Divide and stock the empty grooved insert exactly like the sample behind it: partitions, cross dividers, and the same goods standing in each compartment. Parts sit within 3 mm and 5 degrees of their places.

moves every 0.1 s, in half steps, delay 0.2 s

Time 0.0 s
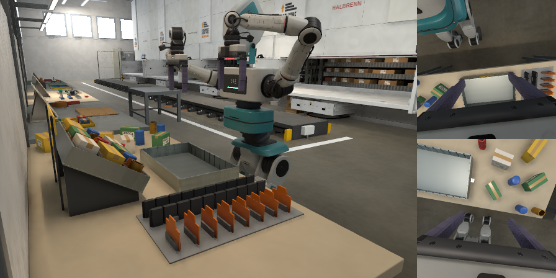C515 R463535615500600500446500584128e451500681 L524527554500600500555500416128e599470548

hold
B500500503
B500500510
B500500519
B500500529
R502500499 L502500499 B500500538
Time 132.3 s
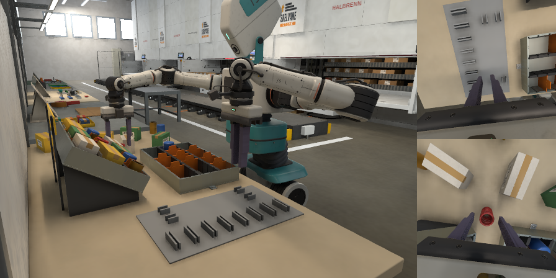C515 R404590556500600500585500552072e449516616 L523572449500600500448500586024e594524433

hold
R500500500500500500460
R500500500500500500460
R500500500500500500460
R500500500500500500460
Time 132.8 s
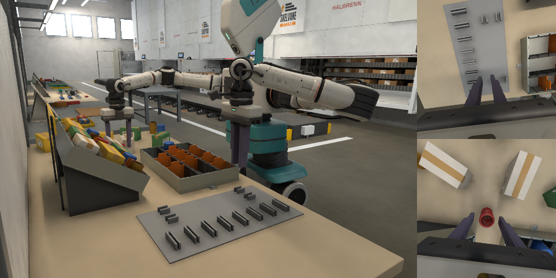C515 R404592556500600500585500552072e449517616 L523572449500600500448500586024e594524433

R500500500500500500460
R500500500500500500490
R500498500500500500490
R500486500500500500490
R503466498
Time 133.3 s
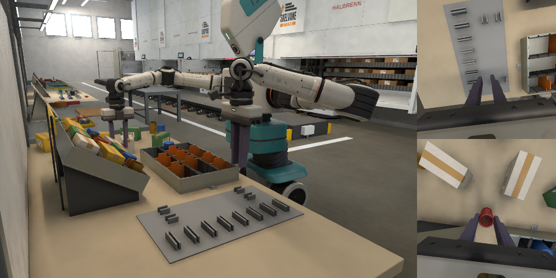C515 R404592556500600500585500552042e449517616 L523572449500600500448500586024e594524433

R516440492
R532422487
R554424480
R576438474
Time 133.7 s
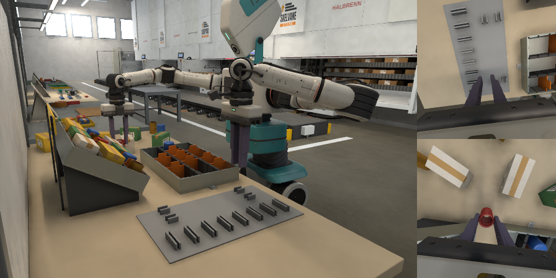C515 R406585555500600500585500552042e449514617 L523572449500600500448500586024e594524433

R587456469
R593470467
R596482465
R597488463e508476486
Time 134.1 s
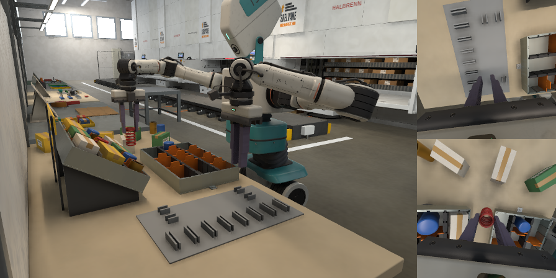C515 R421571550499600500585501552042e451506619 L523572449500600500448500586024e594524433

R598494464e508478479
R598496464e507482474
R598496464e509484469
R598496464e510482463
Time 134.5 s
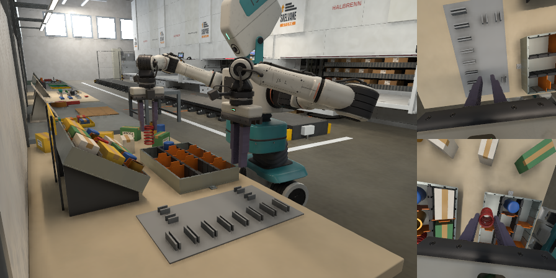C515 R442568542499600500585501552042e453501616 L523572449500600500448500586024e594524433

R598496464
R595498466
R579502472
R561504476
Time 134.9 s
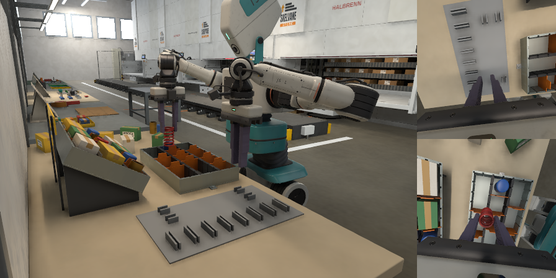C515 R464568534499600500585501552042e455497608 L523572449500600500448500586024e594524433

R535508488
R514512496
R503510501
R500504500
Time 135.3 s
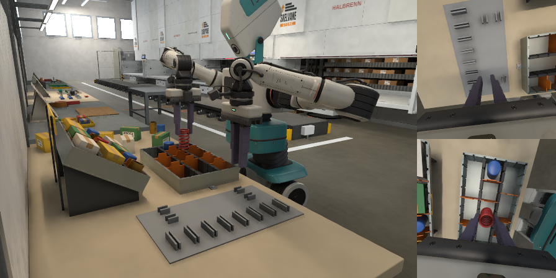C515 R477569529499600500585501552042e457495601 L524572449500600500448500586024e594524433

hold
hold
R500514500
R500532500
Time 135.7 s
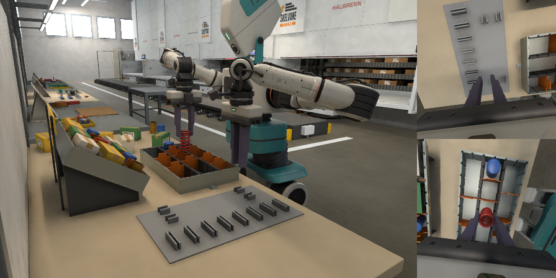C515 R478570529500600500585500552042e457496601 L523572449500600500448500586024e594524433

R500552500
R500562500
R500564500e494524490
R500556500e496520490
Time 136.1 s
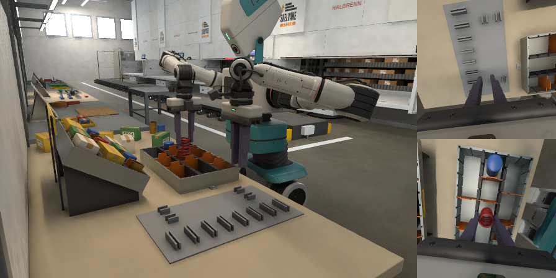C515 R478579529500600500585500552042e456499600 L523572449500600500448500586024e594524433

R502538499
R500522500
hold
R500502500
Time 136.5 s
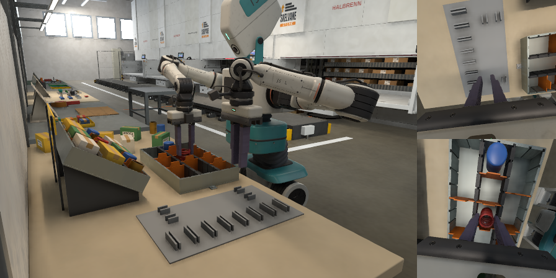C515 R478590529500600500585500552042e455504598 L523572449500600500448500586024e594524433

hold
hold
R500500500502500499515
hold
hold
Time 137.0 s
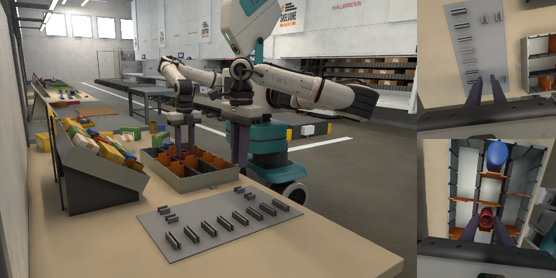C515 R478591529500600500585500552042e454505598 L523572449500600500448500586024e594524433

R501500502
hold
hold
R500498500
